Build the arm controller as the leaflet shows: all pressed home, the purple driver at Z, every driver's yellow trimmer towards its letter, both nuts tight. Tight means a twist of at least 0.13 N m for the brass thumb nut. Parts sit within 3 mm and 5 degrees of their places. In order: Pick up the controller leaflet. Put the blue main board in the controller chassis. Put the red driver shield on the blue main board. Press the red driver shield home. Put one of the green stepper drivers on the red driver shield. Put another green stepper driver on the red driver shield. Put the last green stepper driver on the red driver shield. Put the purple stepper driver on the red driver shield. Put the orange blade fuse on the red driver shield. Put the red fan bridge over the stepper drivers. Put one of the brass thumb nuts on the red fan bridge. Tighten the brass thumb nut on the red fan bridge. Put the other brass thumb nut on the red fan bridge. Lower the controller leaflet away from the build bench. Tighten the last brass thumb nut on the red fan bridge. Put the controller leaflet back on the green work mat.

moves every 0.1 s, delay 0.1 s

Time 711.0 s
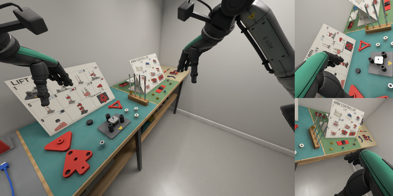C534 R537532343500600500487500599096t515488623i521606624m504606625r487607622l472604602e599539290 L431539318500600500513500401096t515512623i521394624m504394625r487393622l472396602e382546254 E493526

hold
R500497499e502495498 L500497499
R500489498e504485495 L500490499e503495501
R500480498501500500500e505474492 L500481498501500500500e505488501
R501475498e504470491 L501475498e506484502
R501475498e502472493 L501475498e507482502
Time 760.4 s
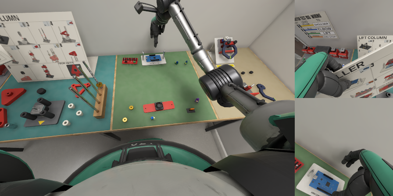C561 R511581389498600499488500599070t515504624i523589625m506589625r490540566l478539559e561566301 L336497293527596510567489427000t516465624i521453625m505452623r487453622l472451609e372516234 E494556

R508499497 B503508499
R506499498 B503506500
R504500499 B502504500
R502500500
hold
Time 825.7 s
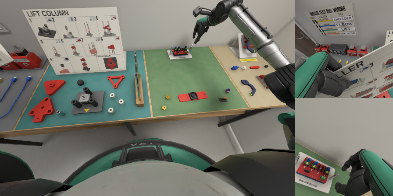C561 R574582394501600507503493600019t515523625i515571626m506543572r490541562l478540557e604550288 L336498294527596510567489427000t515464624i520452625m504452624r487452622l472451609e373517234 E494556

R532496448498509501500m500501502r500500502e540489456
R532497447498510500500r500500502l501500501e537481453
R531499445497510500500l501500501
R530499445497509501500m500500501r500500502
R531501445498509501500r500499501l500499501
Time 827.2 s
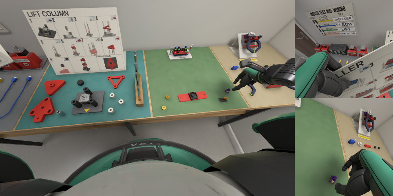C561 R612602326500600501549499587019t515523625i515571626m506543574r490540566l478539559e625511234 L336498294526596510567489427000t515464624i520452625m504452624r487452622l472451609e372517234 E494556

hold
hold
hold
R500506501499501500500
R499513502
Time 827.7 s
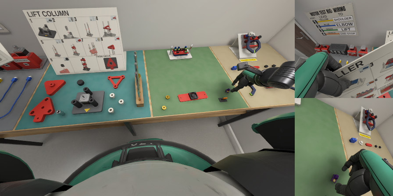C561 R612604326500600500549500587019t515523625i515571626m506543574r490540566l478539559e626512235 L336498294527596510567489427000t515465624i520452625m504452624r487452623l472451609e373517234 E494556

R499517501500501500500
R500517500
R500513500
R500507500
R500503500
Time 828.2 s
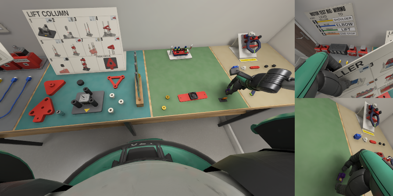C561 R612611326500600500550500586019t515523625i515571626m506543574r490540566l478539559e627516238 L336498294527596510567489427000t515465624i520452625m504452624r487452623l472451609e373517234 E494556

hold
hold
hold
R502500499t500506500i500493500
R502500499500499500500
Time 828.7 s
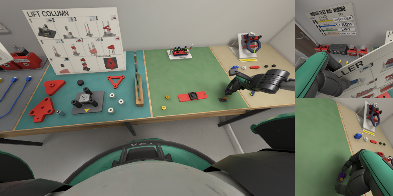C561 R612612326500600500550500586017t515524625i515569626m506543574r490540566l478539559e627516239 L336498294526596510567489427000t515465624i520452625m504452624r487452623l472451609e373517234 E494556

Rt500506500i500493500
R501500500t500505500i501493500
Rt500504500i501493500
Rt500501499i500497499
R500497499t501506498i501493497m500500499r500500499l501500499
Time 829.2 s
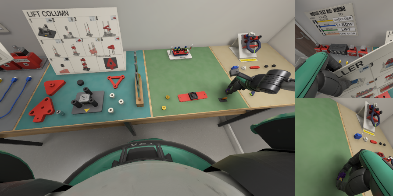C561 R612612326500600500549500587009t515529625i515561626m506543574r490540566l478539559e627516238 L336498294526596510567489427000t515465624i520452625m504452624r487452623l472451609e373517234 E494556

R501492499t501511497i502490496m500500497r500500497l501500497
R501483500t501513496i502489496
R500473500m500500497r500500497l501500497
R500457500500498500500i501490497m500500497r500500497l501501497
R498447504500495500500m500500497
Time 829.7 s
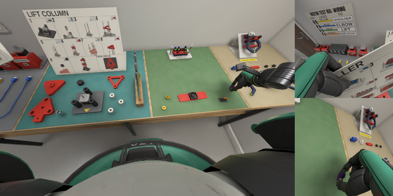C561 R612599326500600500549500587007t515530624i516560625m506544570r490540562l479539555e625509233 L336498294526596510567489427000t515465624i520452625m504452624r487452623l472451609e372517234 E494556

R488452518500492500500m500500497r500500497l500500498
R477464534500490500500t501511497i502488496m500500497l500500498
R471479546499490501500m500500497r500501497
R469490552499490501500
R467495553500490500500m500500497l500501499
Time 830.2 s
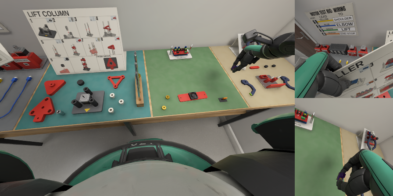C561 R600582345500600499533501594007t515531624i516560625m507544566r490541558l479540552e627519244 L336498294526596510567489427000t515465624i520452625m504452624r487452623l472451609e373517234 E494556

R465496553501491500500
R465498553501491500500m500501498r500501499l500501499e482557555
R466501553501490500500e474545554
R466504553502489499500
R466509552501488499500t502511497r499501499l500501499
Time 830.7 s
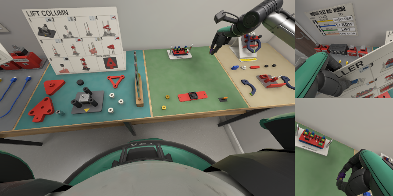C561 R582582374499600499514501599007t515531624i516560625m507545563r490542557l478541551e616547274 L336497293526596510567489427000t515465624i520452625m504452624r487452623l472451609e373516234 E494556

R466511552501488499500
R467513552502488499500
R467513552502489500500
R469512549502489500500
R477509536502492499500
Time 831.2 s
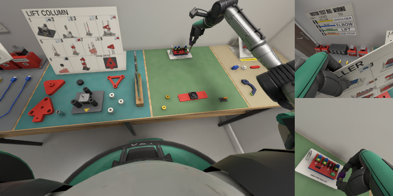C561 R563589401499600498491502600007t516530624i516560625m507545563r490542556l478542551e591552298 L336497293526596510567489427000t515465624i520452625m504452624r487452623l472451609e373516234 E494556

R489506522503496499500
R498502510
R502500502502500499500
hold
hold
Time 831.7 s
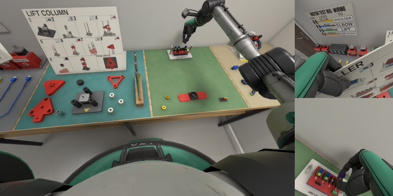C561 R560590407500600500487500599007t516530624i516560625m507545563r490542556l478542551e584551302 L336497293526596510567489427000t515465624i520452625m504452624r487452623l472451609e373516234 E494556

hold
hold
R501507502496500499500
R502514503493500499500
R500518503495500499500
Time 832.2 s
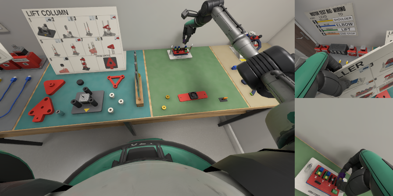C561 R560593408501600495487505599007t516530624i516560625m507545563r490542556l478542551e580550304 L336497293526596510567489427000t515465624i520452625m504452624r487452623l472451609e373516234 E494556

R500520501498500499500
R501516500
R501509500
R501504500500500500500
hold
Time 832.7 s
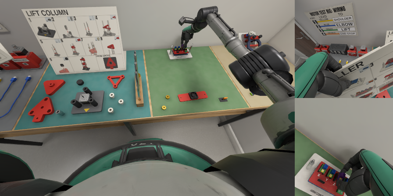C561 R560601408502600493487507599007t516530624i516560625m507545563r490542556l478542551e577551304 L336497293526596510567489427000t515465624i520452625m504452624r487452623l472451609e373516234 E494556

hold
hold
R501499499501499499500
R500500498502499498500
R500500498
